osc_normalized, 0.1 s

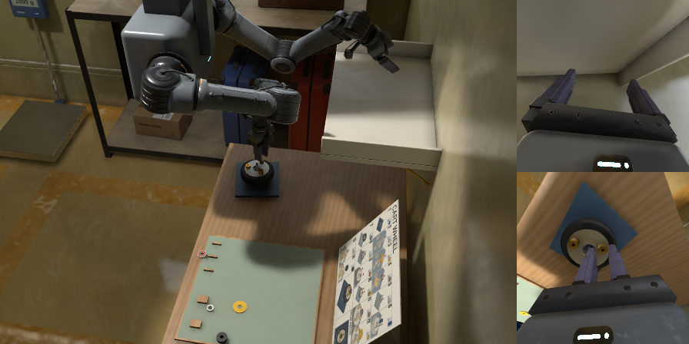R 248 85 106, 0 0 -100, 51 86 0, 25. L 662 243 462, 59 38 -71, -22 92 31, 94. Base. Camera 529 -1406 1459, -14 71 -69, 98 18 -2

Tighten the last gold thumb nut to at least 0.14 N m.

[0.003, 0.001, -0.003, -0.009, 0.007, 0.205, 0.48, 0.000, 0.000, 0.000, 0.000, 0.000, 0.000, -1.00, 0.000, 0.000, 0.000]
